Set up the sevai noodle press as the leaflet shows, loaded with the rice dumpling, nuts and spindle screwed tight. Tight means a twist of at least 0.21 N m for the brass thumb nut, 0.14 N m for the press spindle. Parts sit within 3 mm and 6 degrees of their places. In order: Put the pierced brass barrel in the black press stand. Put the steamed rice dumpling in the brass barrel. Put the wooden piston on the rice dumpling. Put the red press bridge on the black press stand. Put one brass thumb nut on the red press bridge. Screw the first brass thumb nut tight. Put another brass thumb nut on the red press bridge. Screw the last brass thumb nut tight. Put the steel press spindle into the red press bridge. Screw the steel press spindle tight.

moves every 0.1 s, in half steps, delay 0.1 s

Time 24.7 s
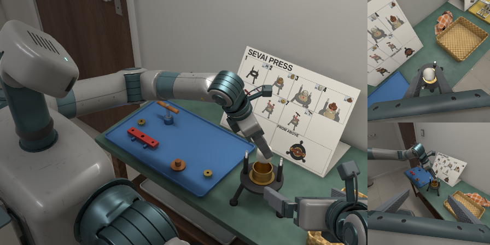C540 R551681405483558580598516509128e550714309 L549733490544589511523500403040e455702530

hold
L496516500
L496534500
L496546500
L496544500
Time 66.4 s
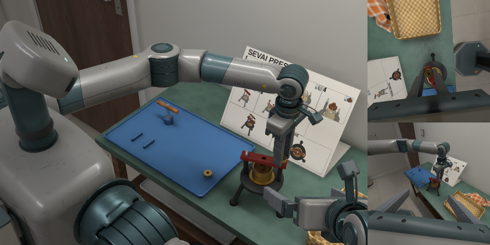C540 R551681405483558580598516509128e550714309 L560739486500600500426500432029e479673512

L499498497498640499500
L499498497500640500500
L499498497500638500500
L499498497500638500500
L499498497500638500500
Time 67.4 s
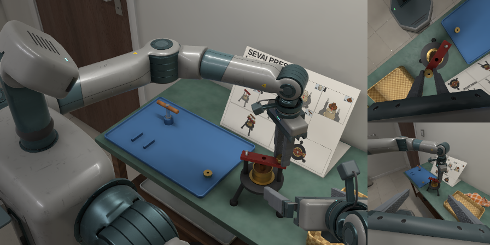C540 R551681405483558580598517509128e550714309 L560739486500600500475500597029e478670513

L496496499500572500500
hold
hold
hold
hold
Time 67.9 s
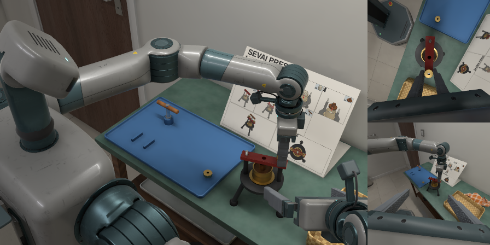C540 R551681405483558580598517509128e550714309 L560739486500600500516500599029e478670513

L496496499500500500514
L496496499500500500509
hold
hold
L497500501500492500500
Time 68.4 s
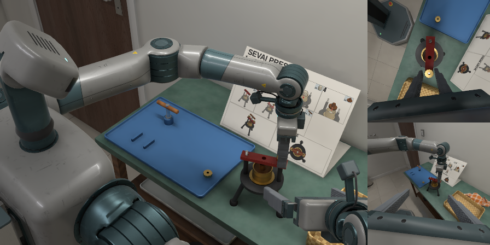C540 R551681405483558580598516509128e550714309 L560739485500600500516500599038e478670513

L497500501500454500500e508510490
L497498501500410500500
L496498499500378500500
L496498500500366500500
L496498500500362500500
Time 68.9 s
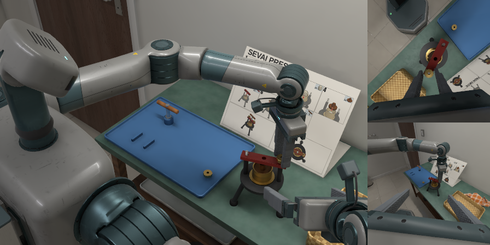C540 R551681405483557580598517509128e549714309 L560739485500600500465500594038e479671513

L497498501500362500500
L496498499500362500500
L496498499500362500500
L496498499500362500500
L497498501501362498500
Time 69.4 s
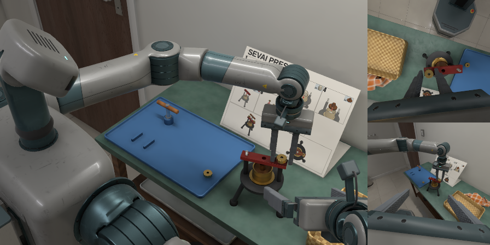C540 R551681405483558580598517509128e549714309 L560739485499600500402499519038e479671512

L497498501501362498500e499514497
L496496500501362498500
L496498500500362500500
L496498499500360500500
L496498499500360500500
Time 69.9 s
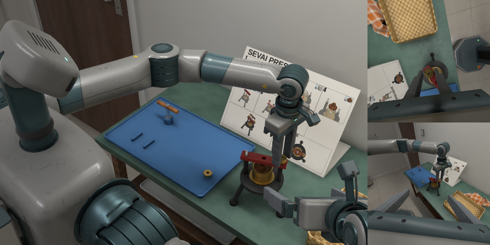C540 R551681405483558580598516509128e550714309 L560739486500600500433500426038e479673512

L498498499501362498500
L497498501501362498500
L497498501501362498500
L496498500500362500500
L496496499500362500500
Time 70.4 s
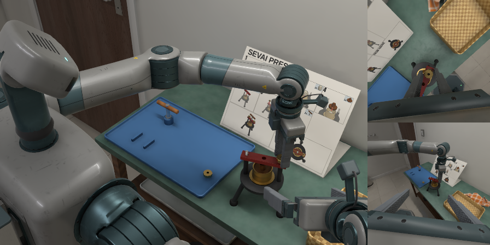C540 R551681405483558580598516509128e550714309 L560739486500600500529500404038e479675512

L496498499500362500500e504516491
L496498499500362500500
L496498499500362500500
L496498500500362500500
L497498501500362500500
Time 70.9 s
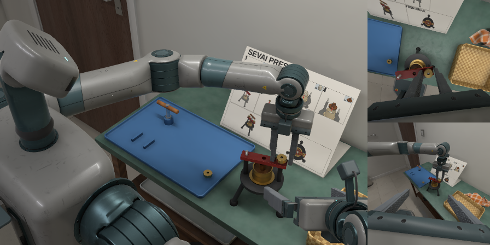C540 R551681405483558580598516509128e550714309 L560739485500600500597500476038e479677512

L497498501500362500500
L498498499500360500500
L496498499500368500500
L496498499502406501500
hold
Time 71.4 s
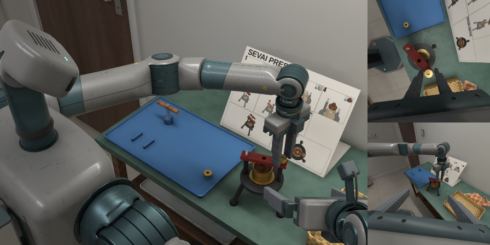C540 R551681405483558580598517509128e550714309 L560739486500600500573500569038e479680511

L496498499500484500500
L497498501500496500481
hold
hold
hold
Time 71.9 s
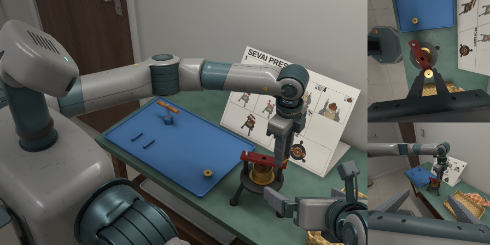C540 R551681405483558580598516509128e550714309 L560739486500600500563500578029e479680511

L496496500501508498500
L496498500501546498500
L496498500500590500500
L496498500500622500500
L497498501500634500500
L497498501500638500500e504494495
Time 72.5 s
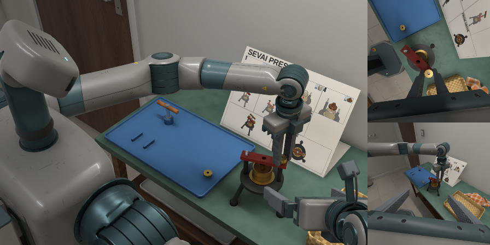C540 R551681405483558580598516509128e550714309 L560739485500600500589500545029e479679511

L497498501500638500500
L497498501500638500500
L497498501500638500500
L497498501500640500500
L500498500500640500500
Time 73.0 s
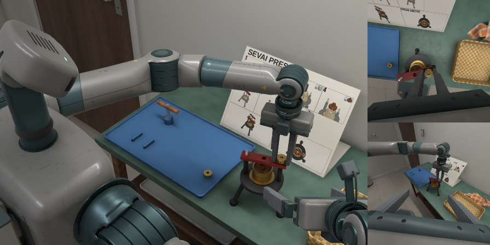C540 R551681405483558580598516509128e550714309 L560739485500600500585500448029e479677512

L500498500500638500500
L500498500500638500500
L500498500501638498500
L500498500499640497500
L500498500498640499500
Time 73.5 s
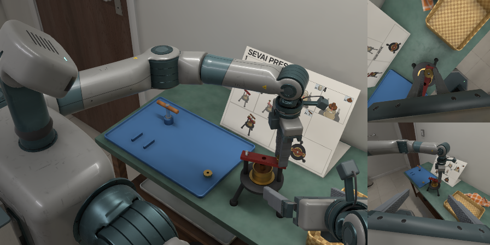C540 R551681405483558580598516509128e550714309 L559739486499600500499500400029e479674512

L500498500498638499500
L499498497498638499500
L499498497498638499500
L499498497498640499500
L499498497500640500500
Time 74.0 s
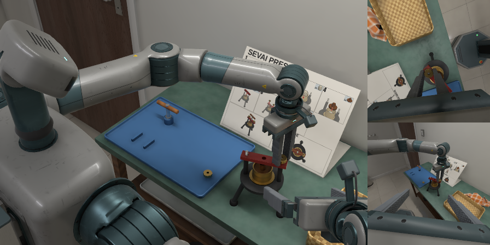C540 R551681405483558580598516509128e550714309 L560739486500600500414500449029e479672512

L499498497500638500500
L499498497500638500500
L499498497498638499500
L497498497498640499500
L497498497500640500500
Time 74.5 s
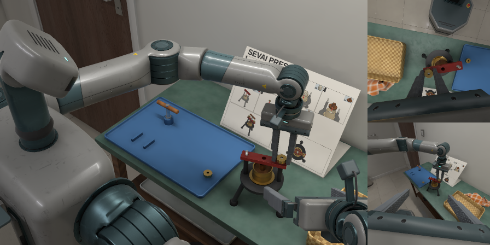C540 R551681405483558580598516509128e550714309 L560739486500600500412500548029e479671513

L497498497500638500500e505504493
L496498499500638500500
L496496499500632500500
L496496499500594500500
hold
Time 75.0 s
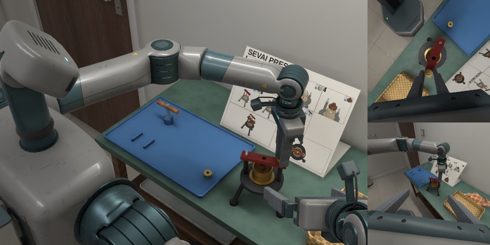C540 R551681405483558580598516509128e550714309 L560739486500600500495500600029e479671513

L496496499500516500500
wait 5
L494496498
L494494500
hold
hold
hold
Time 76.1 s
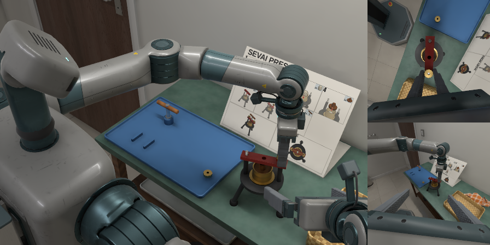C540 R551681405483558580598517509128e550714309 L560739486500600500516500599029e478670513

L494494498500500500514
L494494498500500500509
L494496500
hold
L497500501500476500500
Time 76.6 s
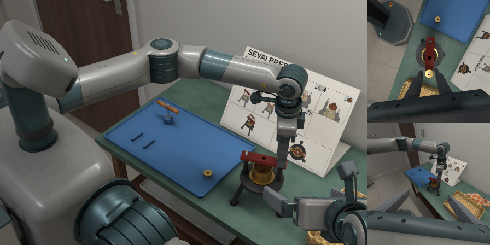C540 R551681405483558580598516509128e550714309 L559739485500600500516500599038e478670513

L497498501500432500500
L496498499500394500500
L496498499500372500500
L496498499500366500500
L497498501500364500500
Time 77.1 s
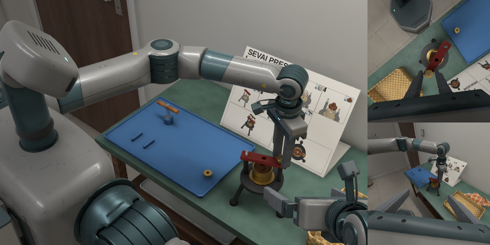C540 R551681405483558580598516509128e550714309 L559739485500600500457500590038e478670513

L497498501500364500500
L496498500500362500500
L496498500501362498500e504514495
L496498500501362498500
L498498499501364498500
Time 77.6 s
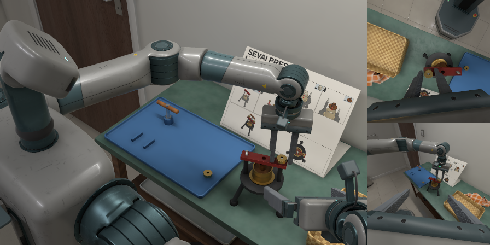C540 R551681405483558580598517509128e550714309 L559739486500600500401500511038e479671513

L498498499500364500500
L496498499500364500500
L496498500500362500500
L496496500501362498500
L497498501501362498500
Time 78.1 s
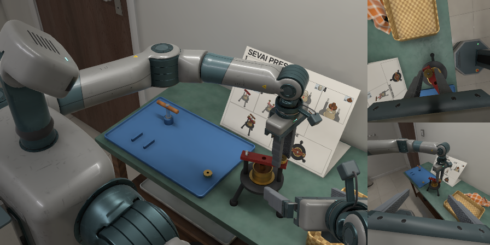C540 R551681405483558580598516509128e550714309 L559739485499600500439500421038e479673512

L498498499501364498500
L496498499500364500500
L496498499500388500500
L496498500500430500500
hold
